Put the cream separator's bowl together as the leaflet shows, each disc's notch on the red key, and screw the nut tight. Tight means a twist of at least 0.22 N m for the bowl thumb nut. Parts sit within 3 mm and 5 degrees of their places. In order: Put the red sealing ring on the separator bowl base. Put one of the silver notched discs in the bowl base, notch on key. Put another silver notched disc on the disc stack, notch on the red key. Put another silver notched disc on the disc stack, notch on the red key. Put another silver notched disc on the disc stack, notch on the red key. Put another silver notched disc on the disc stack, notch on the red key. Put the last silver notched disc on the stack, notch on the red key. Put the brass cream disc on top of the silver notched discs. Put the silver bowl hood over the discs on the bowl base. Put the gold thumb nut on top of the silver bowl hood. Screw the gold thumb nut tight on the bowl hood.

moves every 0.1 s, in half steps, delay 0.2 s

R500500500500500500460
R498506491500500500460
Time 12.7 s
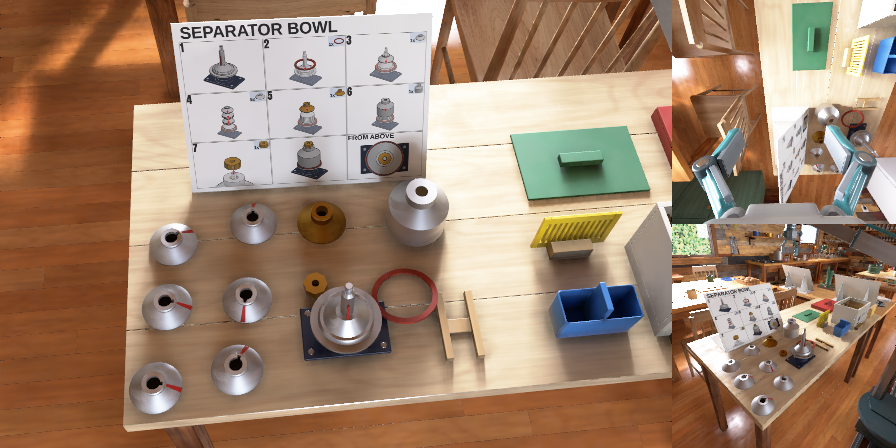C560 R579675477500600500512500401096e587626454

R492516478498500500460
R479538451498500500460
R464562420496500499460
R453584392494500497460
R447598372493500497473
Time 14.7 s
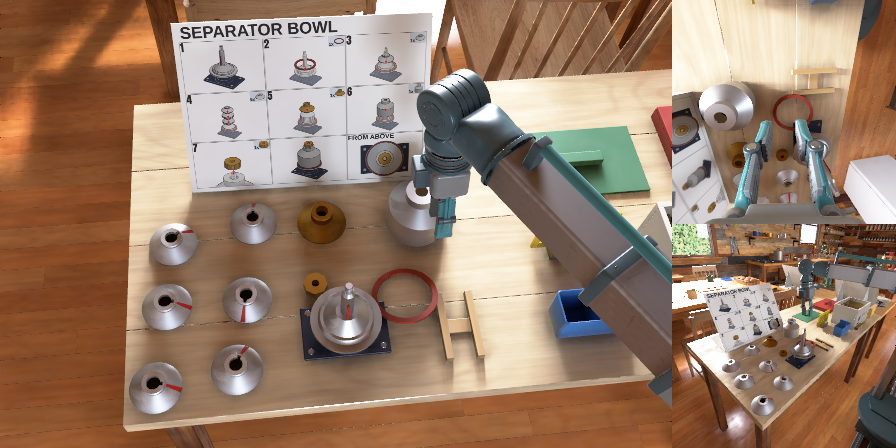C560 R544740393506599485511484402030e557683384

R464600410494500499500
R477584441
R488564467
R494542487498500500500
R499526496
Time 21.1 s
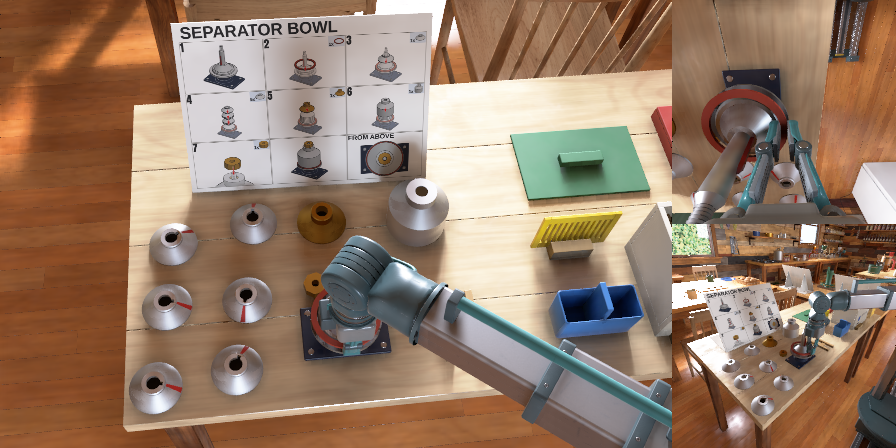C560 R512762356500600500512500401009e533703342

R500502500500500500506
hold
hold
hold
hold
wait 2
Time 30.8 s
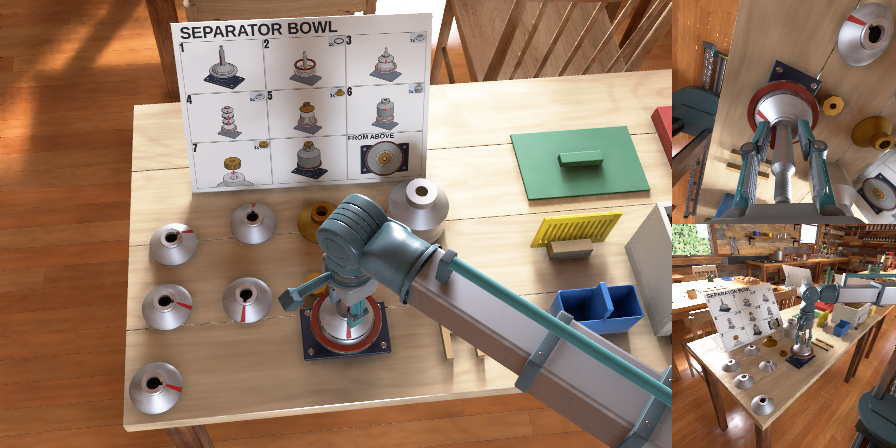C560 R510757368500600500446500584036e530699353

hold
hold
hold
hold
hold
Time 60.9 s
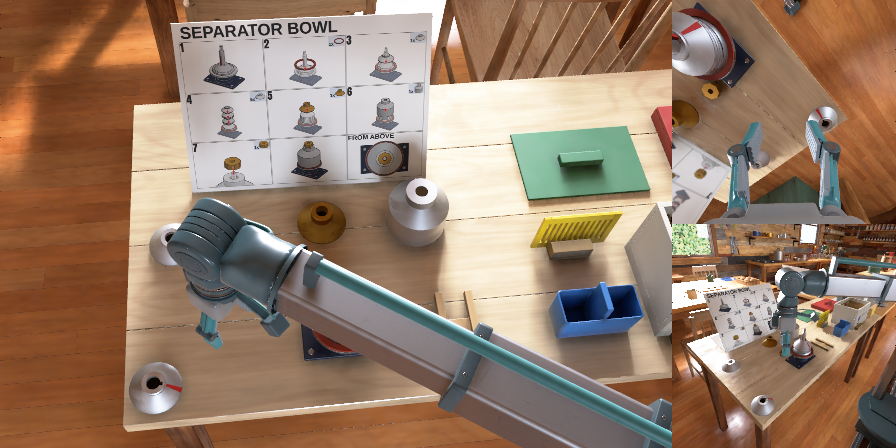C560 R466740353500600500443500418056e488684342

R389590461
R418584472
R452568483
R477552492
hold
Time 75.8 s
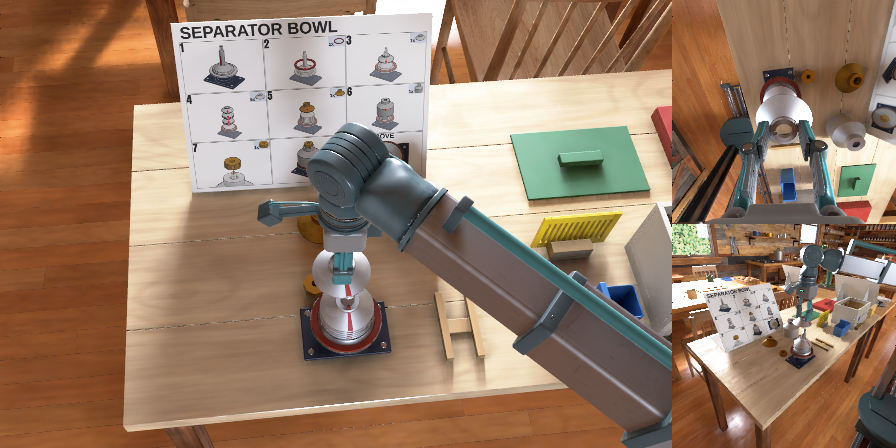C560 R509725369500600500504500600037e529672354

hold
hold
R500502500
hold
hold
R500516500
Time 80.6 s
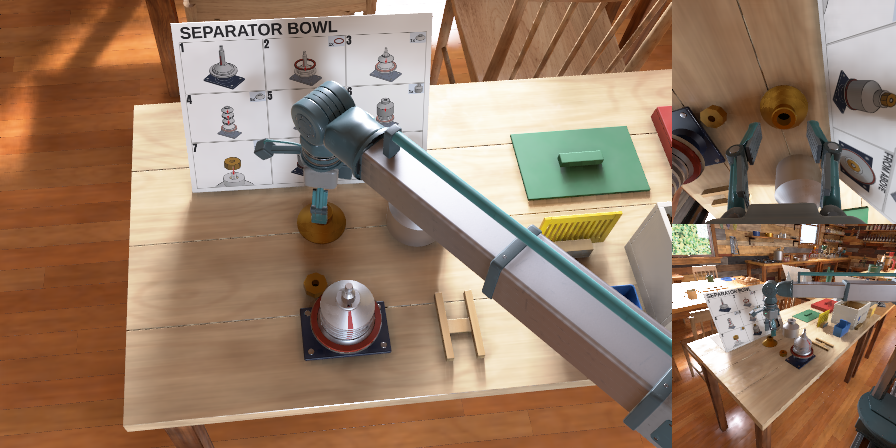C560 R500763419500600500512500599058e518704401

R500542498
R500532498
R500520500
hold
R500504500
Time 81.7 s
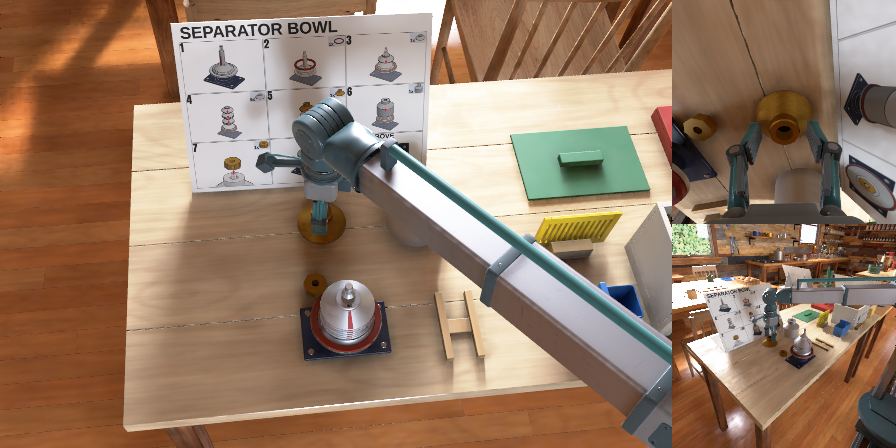C560 R500771418500600500512500599056e518712401

R500500500500500500460
hold
hold
hold
R500492500
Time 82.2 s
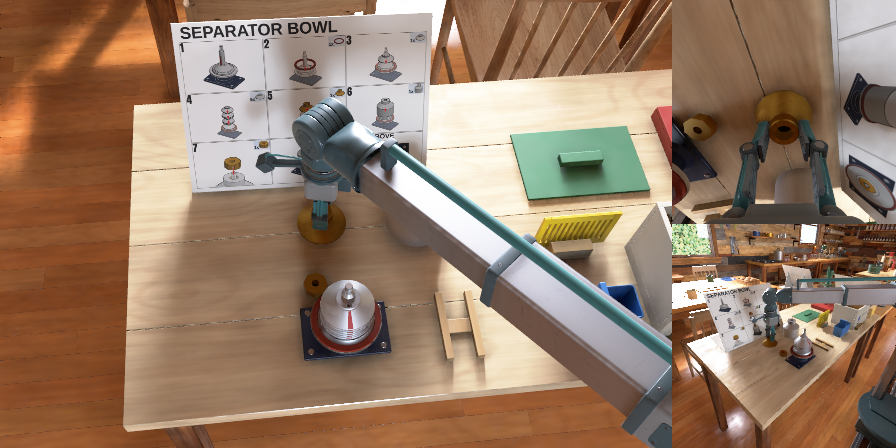C560 R500771418500600500512500599037e518712401

R500474500
R502442488
R506406469
R511376443
R517360418
R521354400
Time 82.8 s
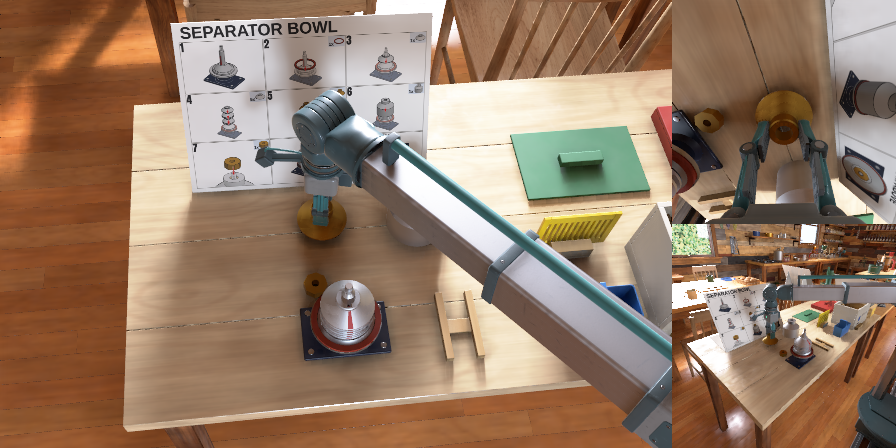C560 R501764417500600500512500599037e518706399

R523356390
R524358384
R525364378
R528382371
R530410363
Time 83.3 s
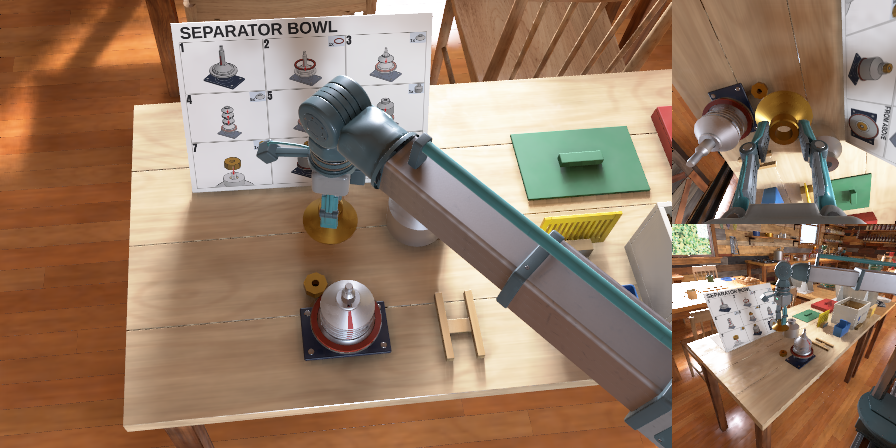C560 R504737399500600500512500599037e523681382

R529452369
R523496388
R517528420
R509540453
R504534478
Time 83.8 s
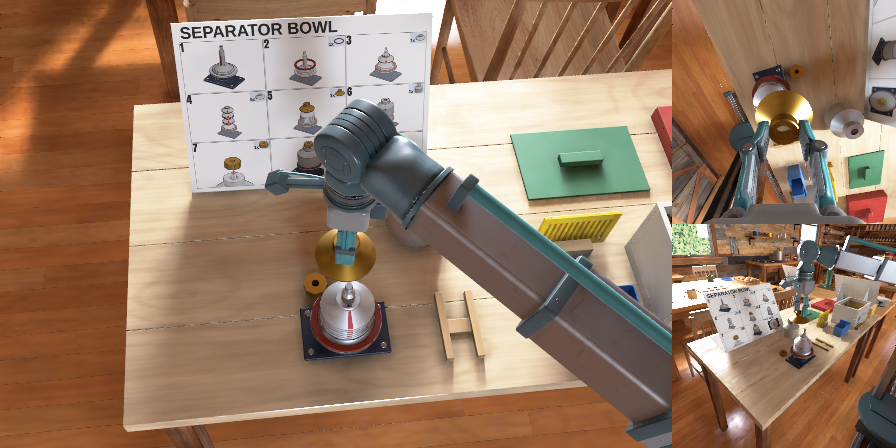C560 R510721374500600500512500599037e529668359

R501520492
hold
hold
hold
R500514500
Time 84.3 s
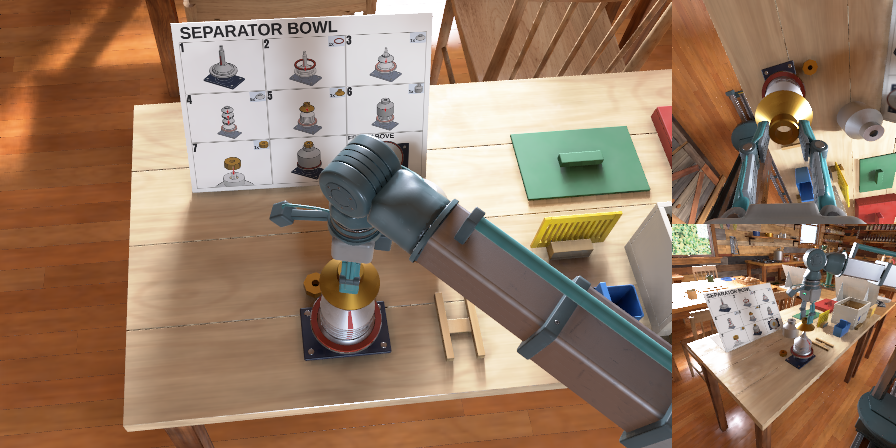C560 R511726368500600500512500599037e531673353

R500530500
R500552500
R500566500
R502564500
R502554500
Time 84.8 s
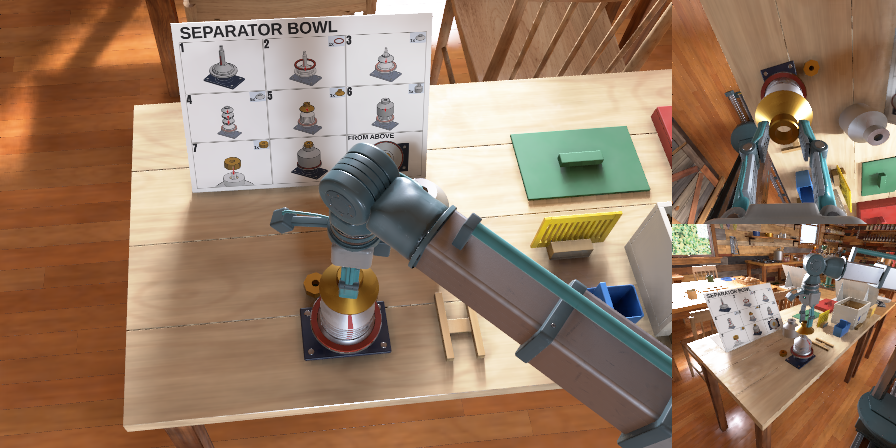C560 R511732368500600500512500599037e531676353

R502544500
R500536500
R500532500
R500528500
hold
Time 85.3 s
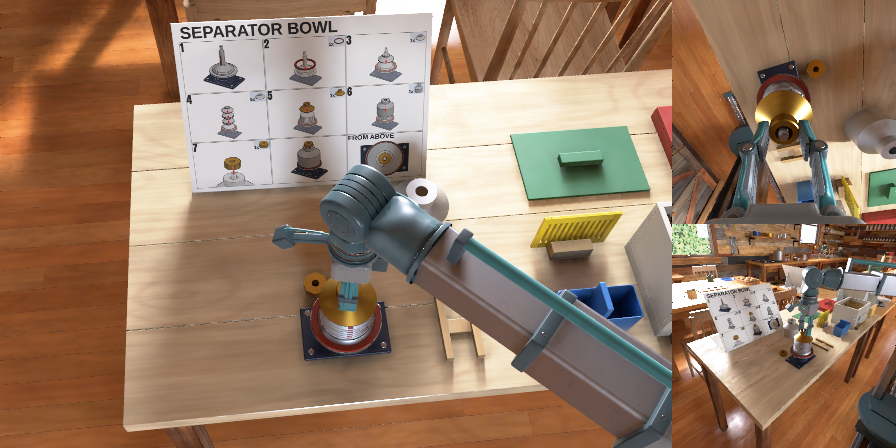C560 R511742368500600500512500599037e531685353

hold
hold
hold
R500502500500500500533
hold
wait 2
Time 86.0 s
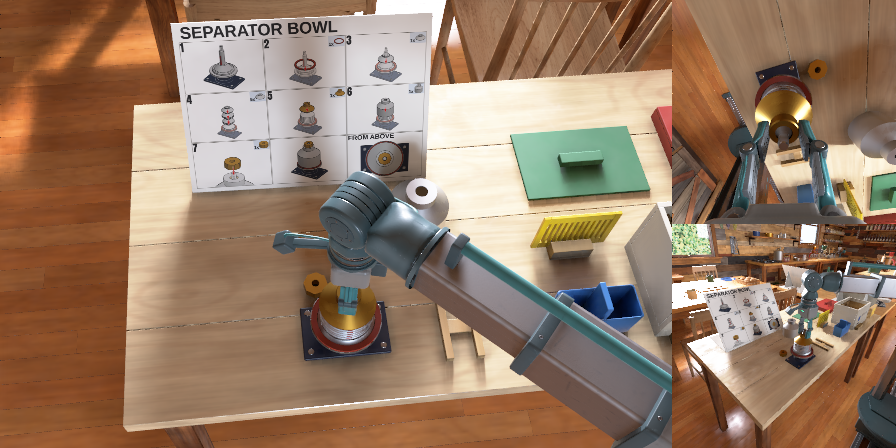C560 R511744368500600500512500599037e531688353

hold
hold
hold
hold
R500498500
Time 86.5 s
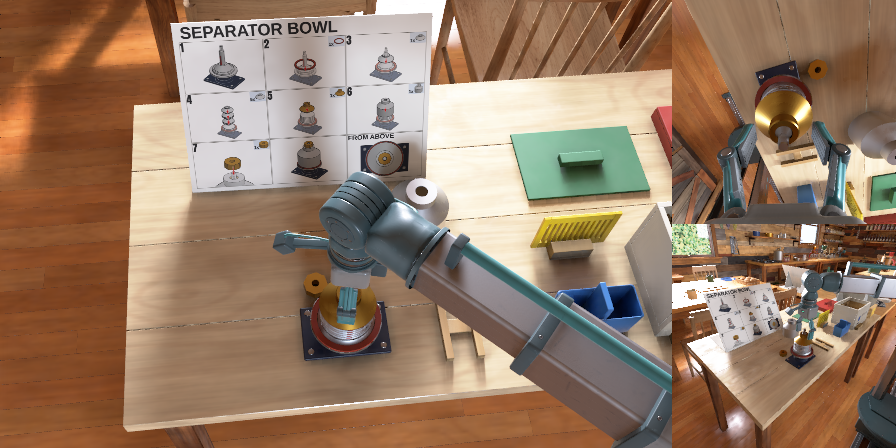C560 R511745368500600500512500599070e531688353

R500482500
R502464502
R504436509
R512420523
R530434555
R552464589
R573498621
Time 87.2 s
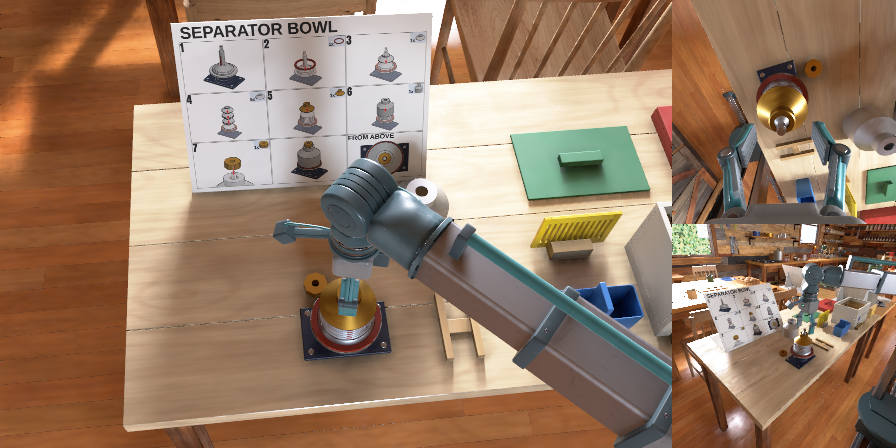C560 R511737369500600500512500599070e531682354

R584516640
R588526651
R589532653
R590538651
R585544642
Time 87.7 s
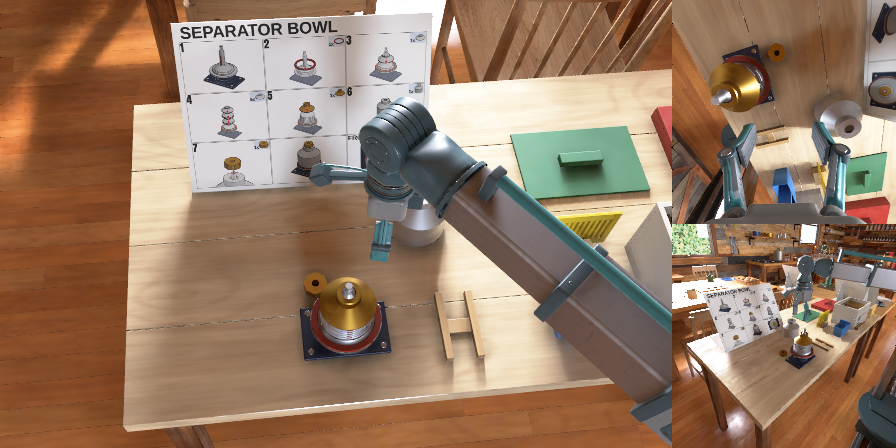C560 R524734391500600500512501599070e542679373

R571552619
R554558592
R534552555
R517544528
R506528509
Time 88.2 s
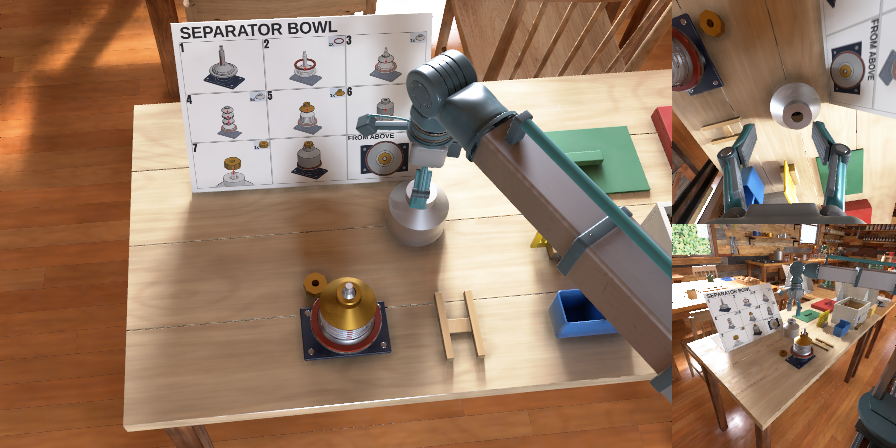C560 R539743417500600499512501599070e554687397

hold
hold
hold
hold
R500510500
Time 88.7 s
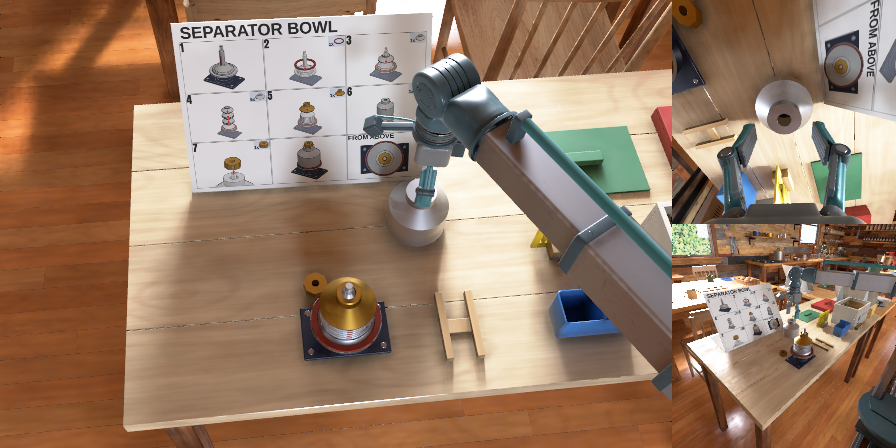C560 R542749420500600500512500599070e556692400

R500522500
R500538500
R498546500
R498542500
R498532500
hold
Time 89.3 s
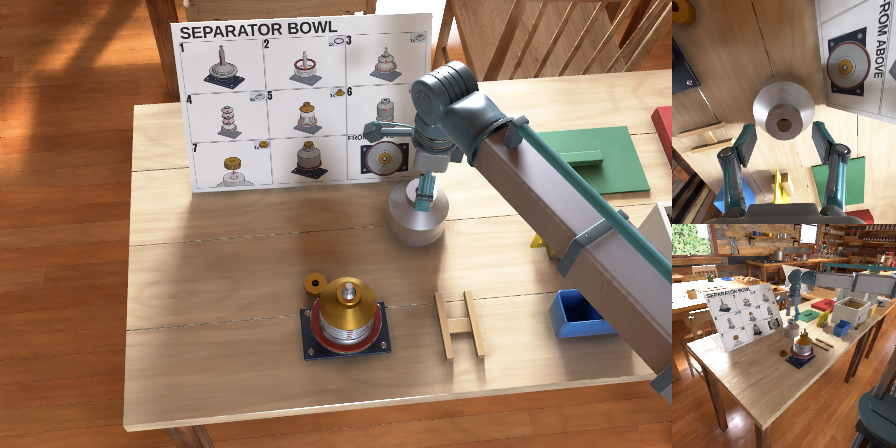C560 R542753420500600500512500599070e556696400

R500510500
hold
hold
hold
R500500500500500500460
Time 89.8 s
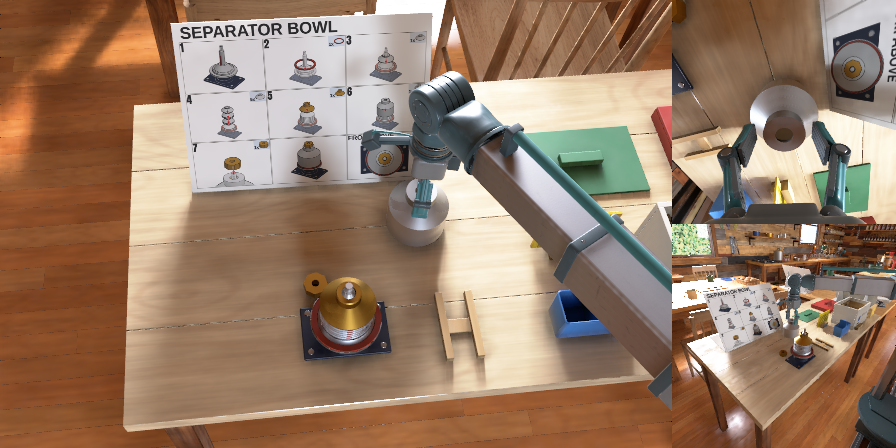C560 R541757420500600500512500599070e556700400

R500500500500500500460
R500500500500500500460
R500500500500500500460
R500500500500500500460
R500500500500500500460
R500500500500500500490
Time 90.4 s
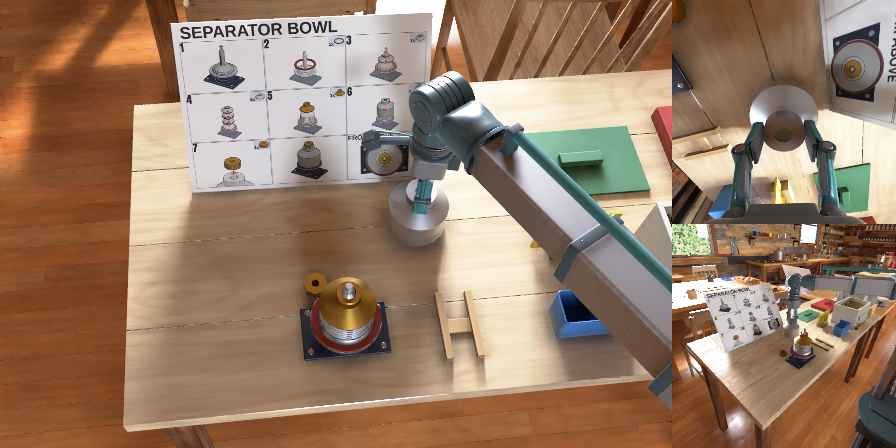C560 R541757420500600500512500599050e556700400

R500500500500500500490
R500498500500500500490
R500486500
R499466496
R491430484
R480400466
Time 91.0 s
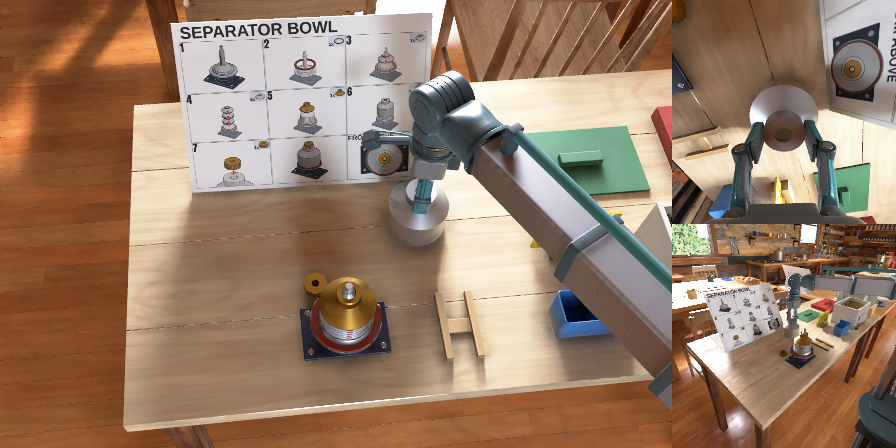C560 R541757420500600500512500599050e556699400

R464378440
R452370420
R446368407
R443370400
R442372398
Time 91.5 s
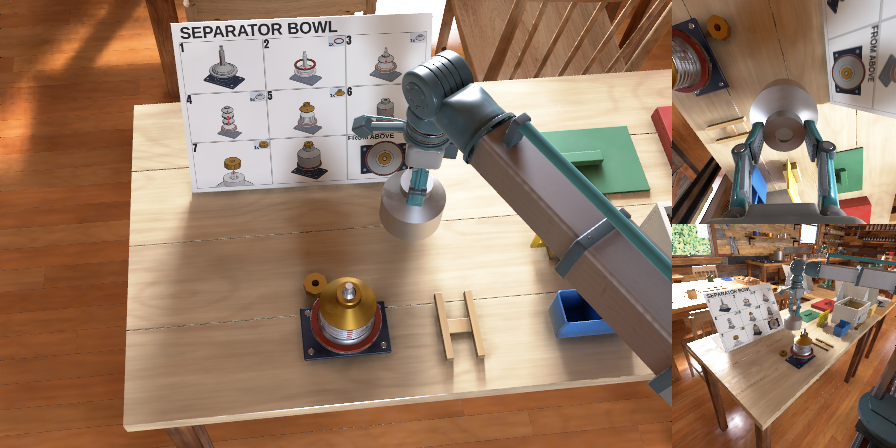C560 R536737411500600500512500599050e552684393

R438376395
R434384388
R431396381
R427424377
R427456377
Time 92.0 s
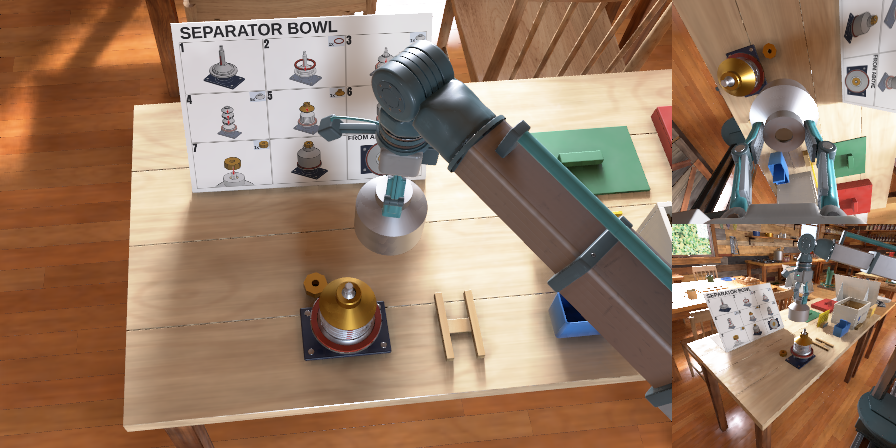C560 R524713391500600500512500599050e542663375

R438498395
R452526418
R471538450
R484536475
R496524491
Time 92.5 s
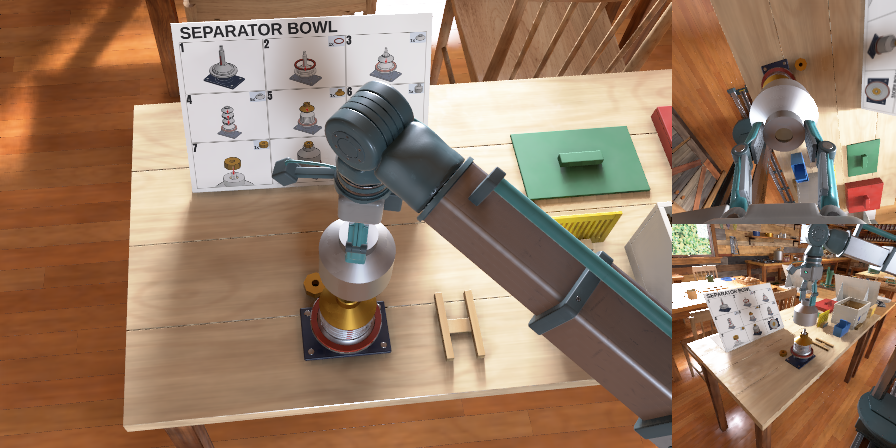C560 R512708370500600500512500599050e531656356

hold
hold
hold
hold
R500516500
R500534500
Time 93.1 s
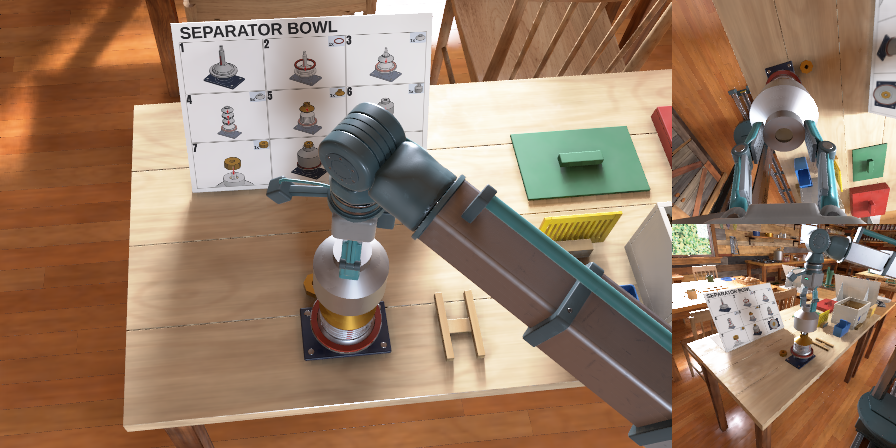C560 R510713368500600500512500599050e530661353

R500560500
R500574500
R500582500
R500582500
R500582500
